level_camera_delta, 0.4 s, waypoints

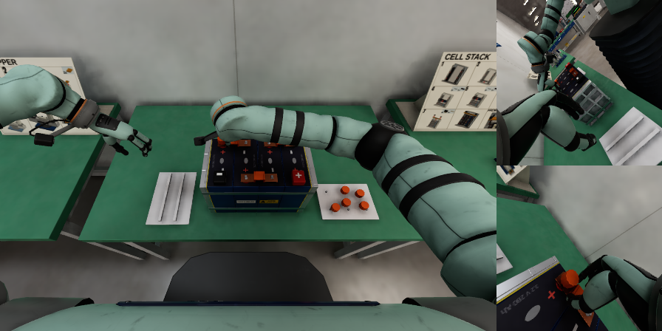R -61 468 391, 0 100 0, -17 0 98, 12, tips 13 24 103, 13 61 105, 5 37 60. L -292 422 312, 0 100 0, -100 0 -1, 38, tips 13 -14 104, 18 -65 105, 3 -65 105. Base. Head 0 54. Camera 704, 0 84 54, 100 0 0

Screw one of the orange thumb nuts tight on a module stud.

R512501512500500500506t500493502i499501501m500500500 L501500501500500500501t500500500i500500500m500500500
